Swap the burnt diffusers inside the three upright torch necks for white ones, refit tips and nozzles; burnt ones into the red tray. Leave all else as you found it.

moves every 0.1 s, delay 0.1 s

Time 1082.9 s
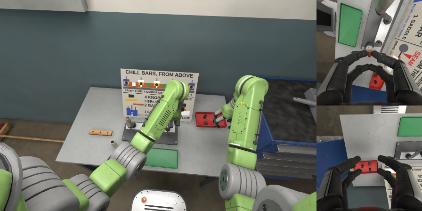C555 R577654334500600500400500509039t518473646i518528646m482528647r482473646e555613263 L517669344500600499487501599007t518512644i518489644m482496642r482505641e473624282 E505555

L499499496500519500500
L499499495500519500500
L498499495500519500500
L498499496500519500500
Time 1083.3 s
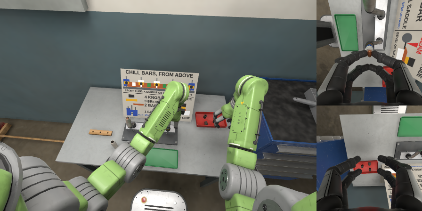C555 R577654334500600500400500509039t518473646i518528646m482528647r482473646e555613263 L517669342500600500516501599007t518512644i518489644m482496642r482505641e473623281 E505555

L498500496500519500500
L498499496500519500500
L497499496500519500500
L497499496500519499500
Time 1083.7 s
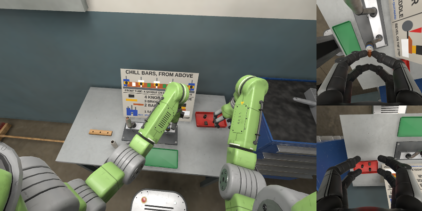C555 R577654334500600500400500509039t518473646i518528646m482528647r482473646e555613263 L516669341499600500544501590007t518512644i518489644m482496642r482505641e472622280 E505555

L497499497500519499500
L496499497500519500500
L496499497500519500500
L496499497500519500500
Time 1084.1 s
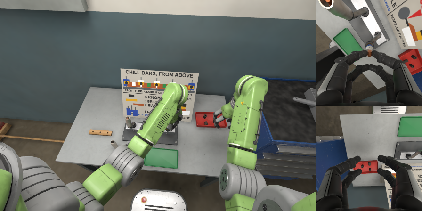C555 R577654334500600500400500509039t518473646i518528646m482528647r482473646e555613263 L515669340500600499568500573007t518512644i518489644m482496642r482505641e471622279 E505555

L496499497500518500500
L497499497500515500500
L498499497501511500500
hold
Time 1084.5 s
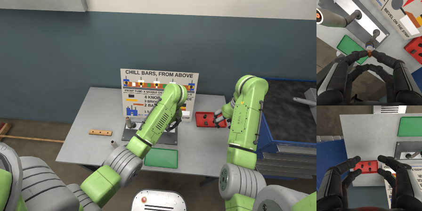C555 R577654334500600500400500509039t518473646i518528646m482528647r482473646e555613263 L514669339500600500584500555007t519512644i518489644m482496642r482505641e470621278 E505555

L499499498500502500500
hold
hold
hold
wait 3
